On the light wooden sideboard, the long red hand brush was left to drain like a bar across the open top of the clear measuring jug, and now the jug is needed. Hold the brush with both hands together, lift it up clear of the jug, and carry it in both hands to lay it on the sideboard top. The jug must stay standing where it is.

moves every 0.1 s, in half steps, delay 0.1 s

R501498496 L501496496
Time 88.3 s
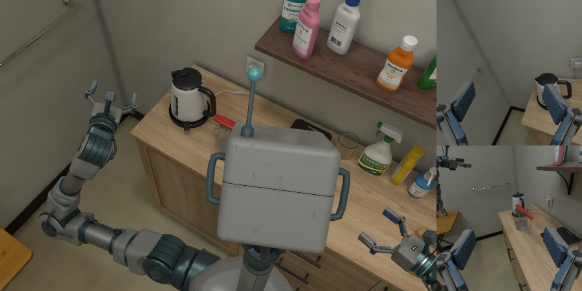C557 R600744351433507574574510566096e642815284 L430713434504513599593536491096e389774363

B500504500
B501514500
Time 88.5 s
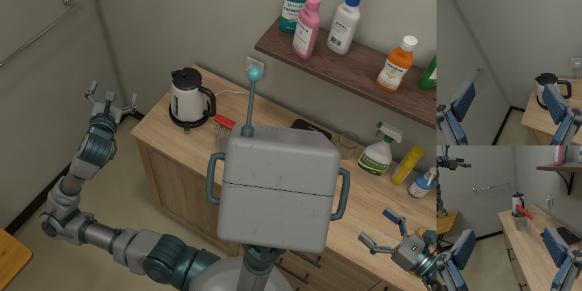C557 R600745351433508574574510566096e642815284 L430713434504513599593536491096e389774363

B502527500
B503539500
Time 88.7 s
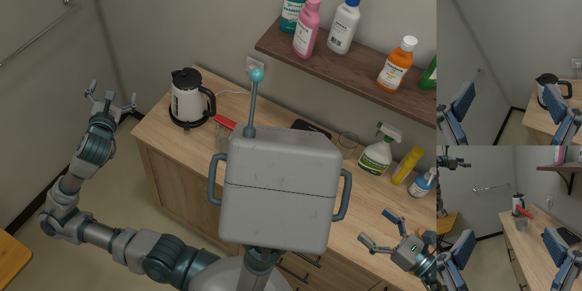C557 R598745352433507574574510566096e637814287 L428712435504513599593537491096e384774366

B504550500
B505558499
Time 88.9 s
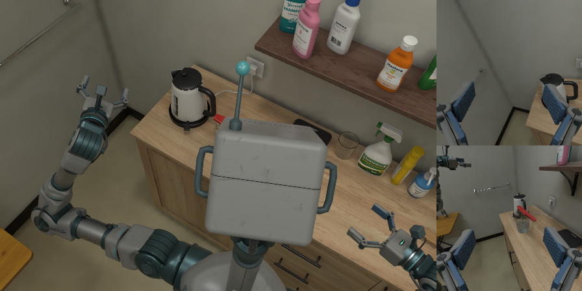C557 R591745356433507574574510566096e633814289 L421712439504513599593537491096e380774368

B506562499
B506563500
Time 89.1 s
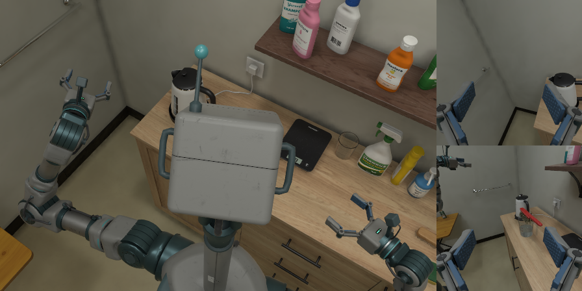C557 R574745365433508574574510566096e617814299 L404713448504513599593536491096e363775378

B505559500
B504554500
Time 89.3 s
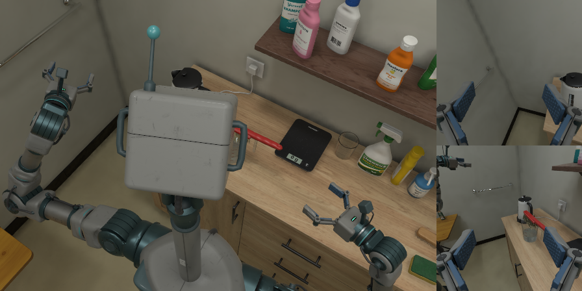C557 R561744373433508574575509566096e605814305 L391714456504514599593535491096e352774384

B504546500
R510500492 B503536500
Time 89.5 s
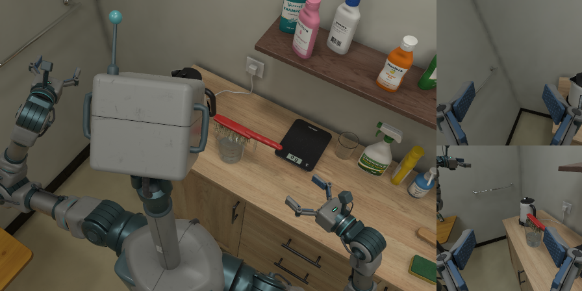C557 R552744378433508574575509566096e595815310 L382714461505513599593535491096e342773390

B502524500
B501511500
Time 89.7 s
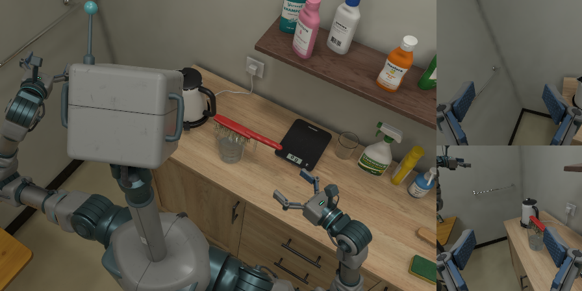C557 R547744380433508574575509566096e592815312 L377714463505513599593535491096e339773392

L514490490
hold
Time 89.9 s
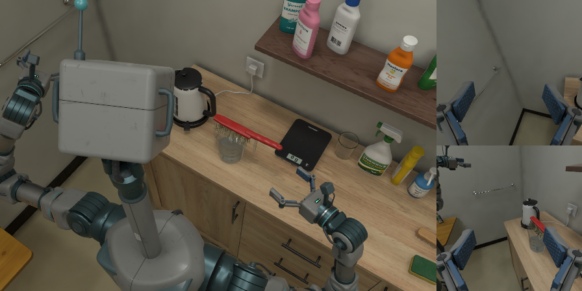C557 R546744381433508574575509566096e589816313 L376714464505513599593535491096e337772394

hold
hold
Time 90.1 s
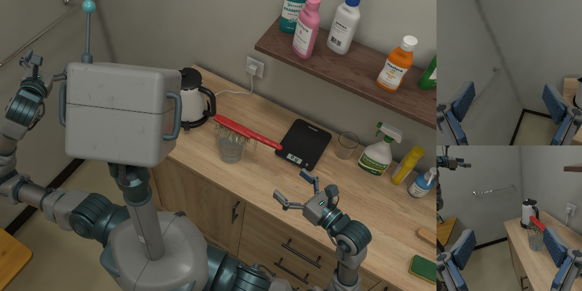C557 R549745380433507574575510566096e589816313 L380713462504513599593536491096e337772394

hold
hold
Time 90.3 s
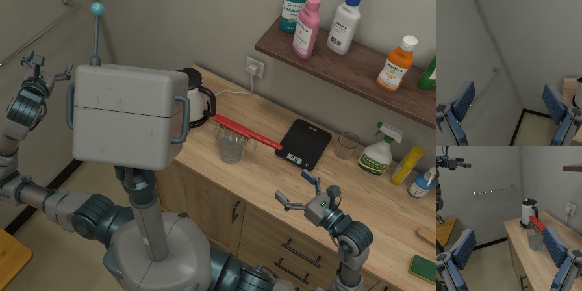C557 R549745380433507574575510566096e590815313 L379713463504513599593536491096e337773393

hold
hold
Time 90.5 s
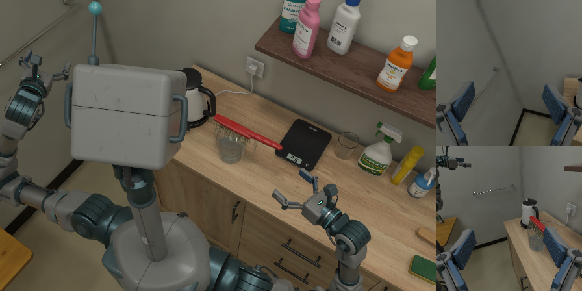C557 R548745380433508574575509566096e590814313 L378713463504513599593536491096e337774393

hold
R503502499498500499500 L503506495501506498500 B500500500
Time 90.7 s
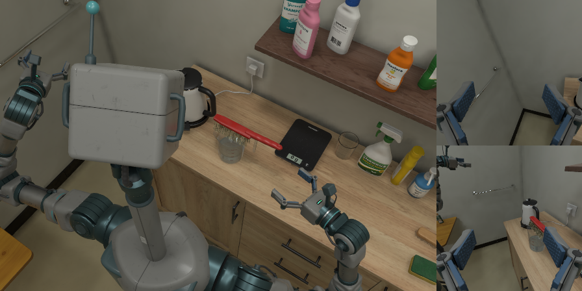C557 R547744380433508574575509566096e590814313 L377713464504513599593536491096e337774393

R503504507498498496500 L505520496502510497500
R501506513496496492500 L505536496503514495500
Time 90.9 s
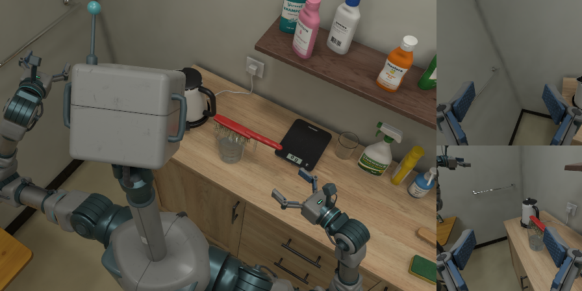C557 R548745381433509574574509566096e590814314 L378716463508512599593535488096e337777392

R502510518494498491500 L507546497503518495500
R502512521494498491500 L511554498505522493500
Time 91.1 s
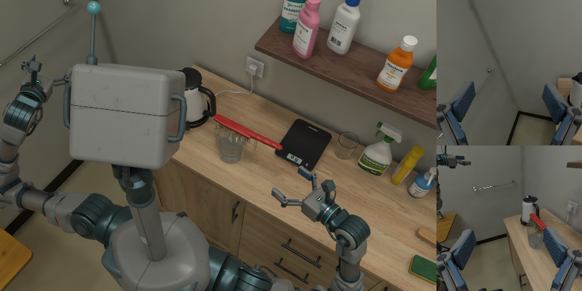C557 R548746383432512573574508567096e591813314 L378720463513511599593534484096e337780390

R503512524494496491500 L514558497507522493500
R503512524494496491500 L518560498507520493500
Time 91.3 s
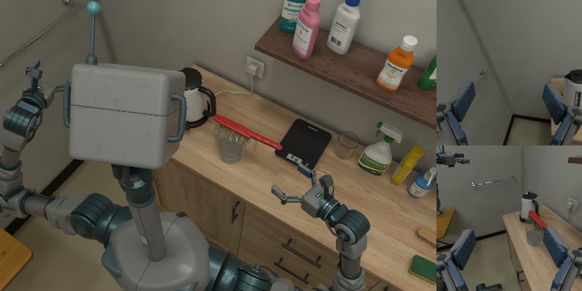C557 R548748386432516572573507568096e592811314 L380726464521509597592532477096e338788387

R505512525496498492500 L521560498509520494500e522572457
R505512525495498494500 L526558498508520496500
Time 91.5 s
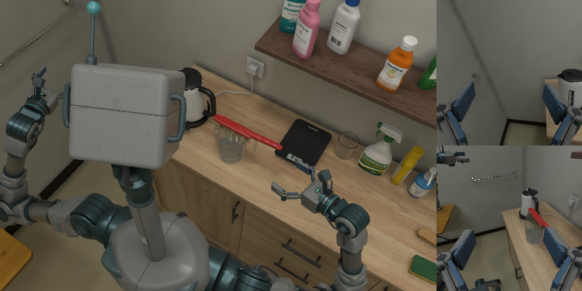C557 R548750390431521570572506569096e594809316 L382735464530504595591530470096e342801381

R505510525494498491500 L527556499507520497500
R505510525494498491500 L533554501506520499500
